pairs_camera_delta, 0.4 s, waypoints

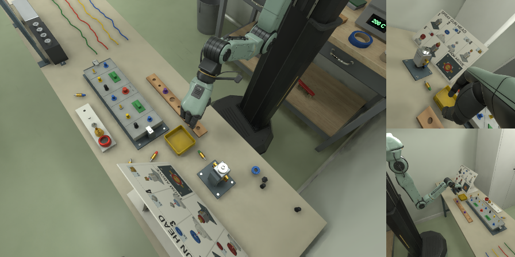R 11 -29 795, -8 51 86, -51 72 -47, 15, tips 19 32 149, 21 80 150, 8 51 88, -13 48 79. Camera 799, 4 -47 -88

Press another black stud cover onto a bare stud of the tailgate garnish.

position x=+140 y=+38 z=-11 rotation rx=-0.1 ry=+0.3 rz=-0.4 grip=+1 thumb thumb_x=+0 thumb_y=-1 thumb_z=+0 index index_x=+0 index_y=+0 index_z=+0 middle middle_x=-1 middle_y=+1 middle_z=+1 ring ring_x=+0 ring_y=+0 ring_z=+0
